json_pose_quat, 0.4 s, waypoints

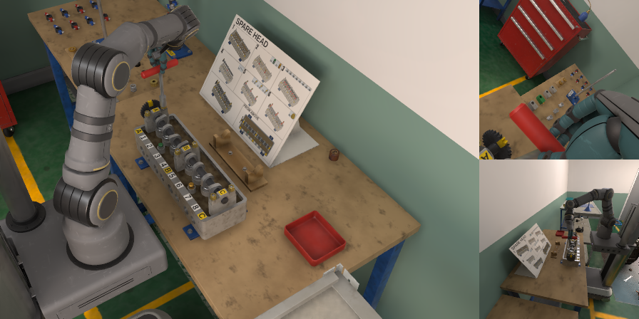R 393 343 294, 0 4 -100, -14 99 4, 14, tips 13 25 105, 17 51 105, 3 51 105. Base. Camera -53 -719 1101, 39 58 -72, 84 -54 2
{"arm": {"position": [0.393, 0.343, 0.294], "rotation": [0.003, -0.071, 0.997, 0.022], "gripper": 0.014, "thumb": [0.013, 0.025, 0.105], "index": [0.017, 0.051, 0.105], "middle": [0.003, 0.051, 0.105]}, "base": [0.000, 0.000, 0.000]}

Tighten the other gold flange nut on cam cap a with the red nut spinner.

{"arm": {"position": [0.394, 0.348, 0.293], "rotation": [0.002, 0.012, 1.000, 0.005], "gripper": 0.001, "thumb": [0.013, 0.043, 0.099], "index": [0.017, 0.039, 0.101], "middle": [0.004, 0.044, 0.103]}}
